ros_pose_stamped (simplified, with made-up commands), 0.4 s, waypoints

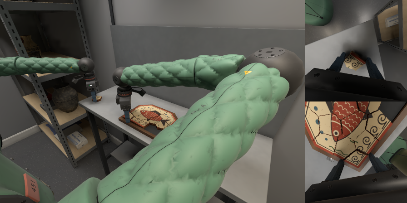R 577 111 848, 1 0 -100, -71 -71 0, 76. L 592 438 840, 0 -1 -100, 54 84 -1, 62. Base. Camera 186 -370 1286, 67 54 -51, 62 -79 -2
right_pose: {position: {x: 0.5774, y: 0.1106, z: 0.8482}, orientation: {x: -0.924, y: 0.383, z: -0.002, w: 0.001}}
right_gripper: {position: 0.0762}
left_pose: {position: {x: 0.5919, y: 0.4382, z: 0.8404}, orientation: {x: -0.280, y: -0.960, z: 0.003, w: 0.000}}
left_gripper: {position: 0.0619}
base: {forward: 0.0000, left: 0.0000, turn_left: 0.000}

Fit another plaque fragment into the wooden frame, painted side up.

right_pose: {position: {x: 0.5777, y: 0.1110, z: 0.8525}, orientation: {x: -0.923, y: 0.385, z: 0.000, w: 0.002}}
right_gripper: {position: 0.0850}
left_pose: {position: {x: 0.5927, y: 0.4379, z: 0.8474}, orientation: {x: -0.281, y: -0.960, z: 0.001, w: 0.000}}
left_gripper: {position: 0.0507}
base: {forward: 0.0000, left: 0.0001, turn_left: 0.001}
